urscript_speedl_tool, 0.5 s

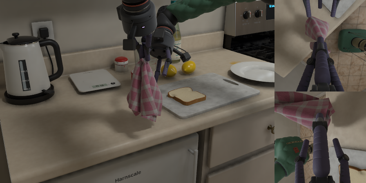R 44 303 835, -24 60 -77, -77 37 52, 68. L 16 216 749, 13 91 41, 97 -21 16, 4. Camera 443, -1 39 92, 100 2 0

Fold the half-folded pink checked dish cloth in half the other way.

speedl(in_tool([0.044, 0.000, -0.018, -0.11, -0.30, 0.52]), a=5) # right
rq_move(59) # right
speedl(in_tool([0.000, 0.000, 0.000, 0.00, 0.00, 0.00]), a=5) # left
rq_move(255) # left
